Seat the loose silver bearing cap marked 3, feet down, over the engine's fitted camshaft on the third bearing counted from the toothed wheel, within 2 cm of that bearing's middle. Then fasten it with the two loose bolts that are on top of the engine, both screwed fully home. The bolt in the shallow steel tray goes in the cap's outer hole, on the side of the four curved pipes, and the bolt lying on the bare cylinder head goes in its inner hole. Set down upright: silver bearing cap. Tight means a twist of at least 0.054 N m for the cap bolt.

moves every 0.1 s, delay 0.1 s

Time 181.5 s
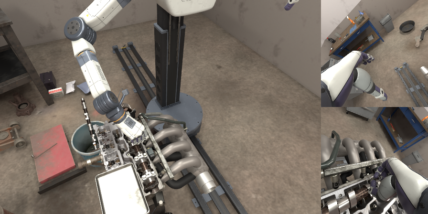C547 R477683372500600500586500449000t519535606i518557608m507543574r490540566l478539559e420598447 L594553376500600500457500590096t515512623i521394624m504394625r487393622l472396602e625554450

R500500500500535500500t499502499i501496498e500519529
R500500501500536500500t500504498i501495498m500500497r500500497l501500497e508532537
R500500501500537500500t501505498m500500497r500500497
R500501501499540500500i501494497m500500497l500500498
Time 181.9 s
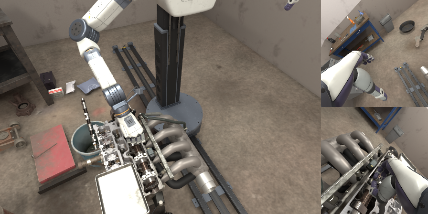C547 R476682372500600501550500414000t518535606i519556608m507543570r490540562l479539556e423609459 L594553376500600500457500590096t515512623i521394624m504394625r487393622l472396602e625554450

R499501501499545500500t501506498i501493497m500500497r500501498l500501498
R499501501500551500500t501507497i501493496m500500497r500501498l500501498
R500501501501554501500
R500501502501545501500t501508496i502492495m500500497r499501497l500501498
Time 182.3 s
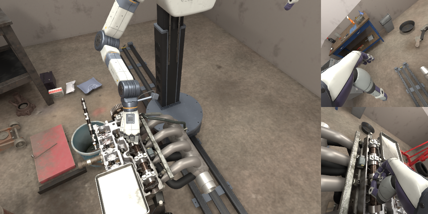C547 R476682373501600500483500402000t518535606i519555608m507543566r491541559l479540554e447630473 L594553376500600500457500590096t515512623i521394624m504394625r487393622l472396602e625554450

R501501501500524501500
hold
Rm500501498r500501499l500501498
Rt501507497i501493496r500501499
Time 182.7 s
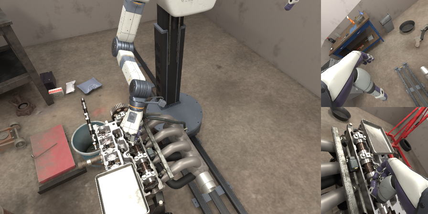C547 R476682373500600499462499407000t518535606i520555608m507544564r490541557l478541552e455634474 L594553376500600500457500590096t515512623i521394624m504394625r487393622l472396602e625554450

Rt500504498i500496498m500501500l500500499
Rt500501500i500499500m500499501r500499501l500499501
R501501500501489500500t500498500i500502500r500499501
R501501499501469500500t500496501i500504500
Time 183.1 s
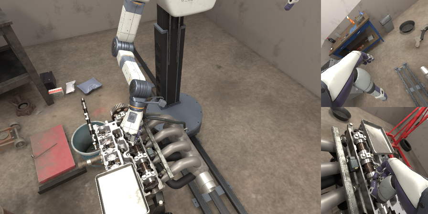C547 R476682373500600500467500405000t518535606i520556609m507543564r490541557l478541552e454633474 L594553376500600500457500590096t515512623i521394624m504394625r487393622l472396602e625554450

R500501499500453500500
R500501499500447499500t500499500
R501500499500449499500t500501499i499503500m500500503r500500502l501500502
R501499499500456499500m500500506r500500504
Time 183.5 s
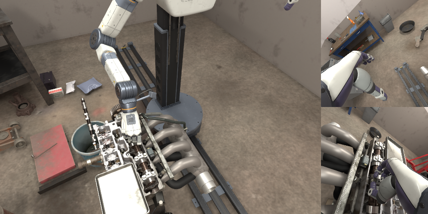C547 R476683373499600500535501406004t518533606i519560608m507543565r490541558l478541552e428616465 L594553376500600500457500590096t515512623i521394624m504394625r487393622l472396602e625554450

R500499499500461499500i499501500m500500506r500499503l501499505
R499499499500464499500m499500506r500500502
R498499498500465499500t499500500r500500502l500500503e496478471
R499499499500465499500m500500503r500500502l500500502
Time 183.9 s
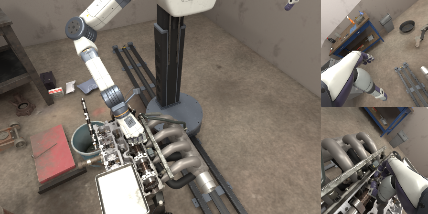C547 R476683372499600500578501437004t518533606i518561608m506543572r490541562l479540557e420600450 L594553376500600500457500590096t515512623i521394624m504394625r487393622l472396602e625554450

R501498499500469499500r500500502
R501499498500481499500t499500501r500500502
R501499498t498500501r500500502l500499501
Rr500500502
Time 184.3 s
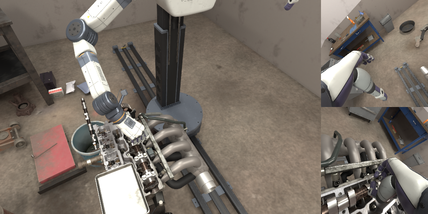C547 R477682373500600500593500462004t519533607i518561608m507543574r490540564l478540559e422601446 L594553376500600500457500590096t515512623i521394624m504394625r487393622l472396602e625554450

Rt497501500
Rt498505500i501494500r500500501
Ri500494500
Ri500494499
R500501498500501500500t498503499i500500499
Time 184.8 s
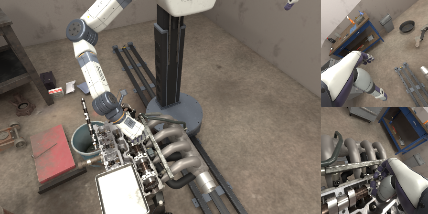C547 R477682373500600500593500462000t519535607i518557609m507543574r490540566l478539559e422601446 L594553376500600500457500590096t515512623i521394624m504394625r487393622l472396602e625554450

R499501498500506500500t498499498i500498498
R498501498500519501500t498502497i501495497m500501499r500500499l501500499
R499501499500531501500t499505496i501492496m500500497r500500497l501500497e493500517
R500500500500537500500t499504497i501493497m500500497e500517530
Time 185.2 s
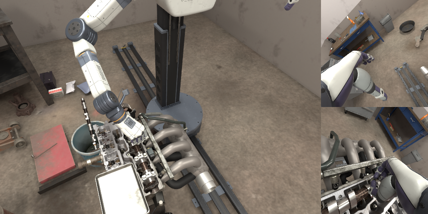C547 R477683372499600501585501447000t519535606i519556608m507543573r490540565l479539559e420600449 L594553376500600500457500590096t515512623i521394624m504394625r487393622l472396602e625554450

R500500501499538499500t500506497i501493497m500500497r500500497e510532538
R499500501499538500500t501507497i501493497m500500497r500500497l501501498
R499500501500542500500m500500497l501501498
R499501501500547500500i502492496m500500497r500500497l500501498
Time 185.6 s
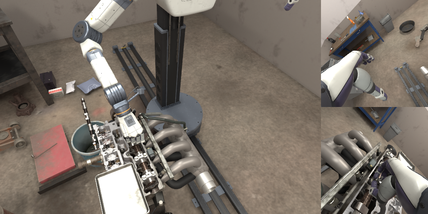C547 R476682372500600500546500411000t517535606i519556608m507543569r490540561l479540555e428615465 L594553376500600500457500590096t515512623i521394624m504394625r487393622l472396602e625554450

R499501501500552500500
R499501501500555501500t502507497m500500497r500501497l500500498
R500501502500546501500
R501501501500525501500m500500497r500501498l500501498
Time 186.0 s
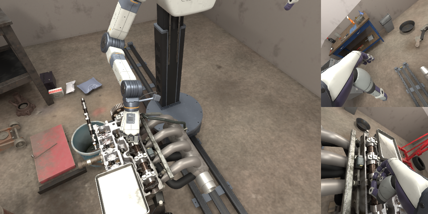C547 R476682373501600500475500403000t518535606i520555608m507543566r490541558l479540553e455634475 L594553376500600500457500590096t515512623i521394624m504394625r487393622l472396602e625554450

R501501501500508501500
Rm500501498r499501499l500501499
hold
Rt501504498i500496498m500501500r500500499
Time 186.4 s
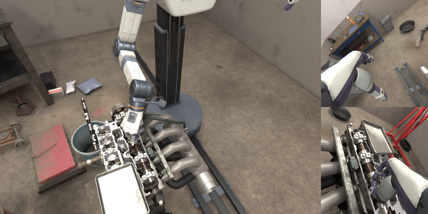C547 R476682373500600500462500407000t518535606i520555608m507544563r490542557l478541552e458635475 L594553376500600500457500590096t515512623i521394624m504394625r487393622l472396602e625554450

R501501500t500501500i500499500m500499501r501500500
R501501500500489500500t500498500i500502500
R501501499500469500500t500496501i500504500r500500501
R500501499500453500500t500496500
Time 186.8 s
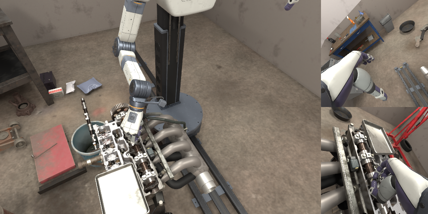C547 R476682373500600500473500404000t518535606i520556608m507543564r491542557l478541551e451632475 L594553376500600500457500590096t515512623i521394624m504394625r487393622l472396602e625554450

R500500499500448499500t500499500
R500499499500450499500t500501500i499502500m500500505r500499504l500499504
R500499499500455499500m500500506l500499503
R500499498500460499500i499501500m499501507l501497504e467451456
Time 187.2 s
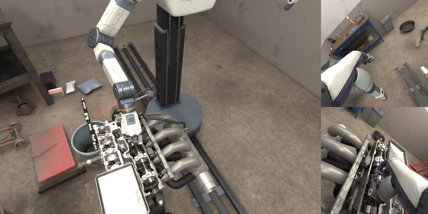C547 R476683373499600500542500409004t518533606i519560608m507543566r491541559l478541553e425612462 L594553376500600500457500590096t515512623i521394624m504394625r487393622l472396602e625554450

R500498498500462499500m499500506r500500502l501498503
R499499498500464499500i499500500r500500502
R499499498500464500500l500500502
R501499499500470499500r499500502
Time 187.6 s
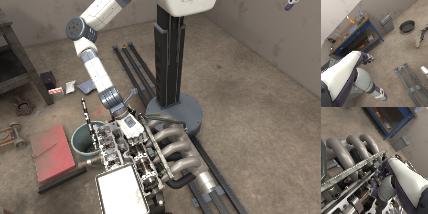C547 R476683373499600500583501444003t519533606i518561608m506543573r491541563l479538557e421601449 L594553376500600500457500590096t515512623i521394624m504394625r487393622l472396602e625554450

R501498498500484499500t498500500l500500501
R501499498500495499500r500500502l500500501
Rr500500502
Rt497501500l500501501
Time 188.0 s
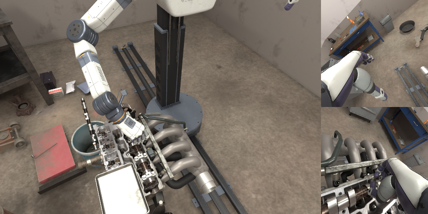C547 R477683373500600500593500462004t519533607i518561608m506543574r490540565l479538558e423602447 L594553376500600500457500590096t515512623i521394624m504394625r487393622l472396602e625554450

Rt498505500i501495500
hold
Ri500494500
R500500497500501500500i499500499
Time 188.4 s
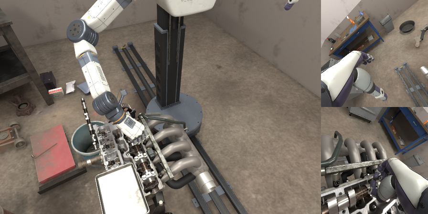C547 R477682373500600500593500462000t520536607i519557609m506543574r490540566l478539559e423602447 L594553376500600500457500590096t515512623i521394624m504394625r487393622l472396602e625554450

R499500498500508500500t498498499i500498499
R498501498500522501500t498502497i501495497m500501499r500500499l500500499
R499501498500533500500t499504496i502493496m500500497r500500497l501500497e494502519
R500500500500538500500t499502499i501495498e503521532
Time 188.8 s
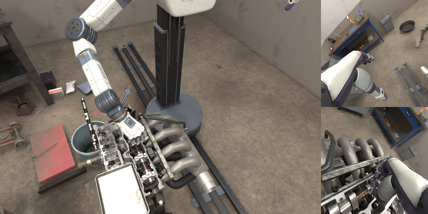C547 R477683372500600501575501433000t518535605i519556608m506543572r490540564l479539557e420601450 L594553376500600500457500590096t515512623i521394624m504394625r487393622l472396602e625554450

R500500501500539500500t500503499m500500497r500500497e513535539
R500500501499539500500i500495498m500500497r500500497l500501498
R499500500499543500500t501505498i501494497m500500497l500500498
R499500501500549500500t501506497i501493496m500500497r500500497l500500498
